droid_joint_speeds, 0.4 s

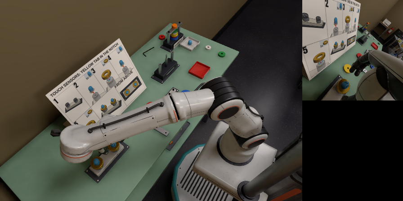R joints -51 28 73 -75 129 84, 493 347 963, 0 0 -100, 18 -98 0, 76, tips 21 18 177, 34 115 178, 9 115 178, -14 57 94, -31 55 85. Torso joints 383. Camera 134 556 1749, 35 -47 -81, -82 -57 -2

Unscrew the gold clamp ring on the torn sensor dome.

[0.00, 0.02, 0.08, 0.10, -0.15, 0.14, 0.44, 0.000, 0.000, 0.000, 0.000, 0.000, 0.000, 0.000, 0.000, 0.000, 0.000, 0.000, 0.000, 0.000, 0.000, 0.000, 0.000]
